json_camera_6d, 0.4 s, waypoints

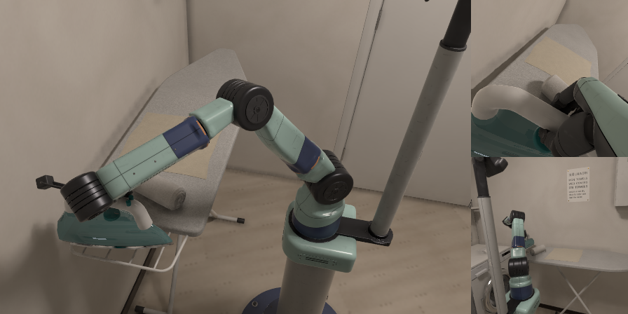R -317 115 998, -22 62 75, 18 -73 65, 0, tips 15 38 122, 21 53 123, 5 47 120, -12 52 122, -27 58 109. Camera 1762, 3 -76 -65
{"arm": {"position": [-0.317, 0.115, 0.998], "rotation": [-0.960, -0.276, -0.047, 0.179, -0.734, 0.655], "gripper": 0.000, "thumb": [0.015, 0.038, 0.122], "index": [0.021, 0.053, 0.123], "middle": [0.005, 0.047, 0.120], "ring": [-0.012, 0.052, 0.122], "little": [-0.027, 0.058, 0.109]}}

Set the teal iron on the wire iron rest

{"arm": {"position": [-0.312, 0.138, 1.017], "rotation": [-0.961, -0.273, -0.044, 0.178, -0.733, 0.656], "gripper": 0.000, "thumb": [0.017, 0.066, 0.108], "index": [0.019, 0.031, 0.112], "middle": [0.005, 0.044, 0.118], "ring": [-0.012, 0.052, 0.122], "little": [-0.025, 0.054, 0.108]}}
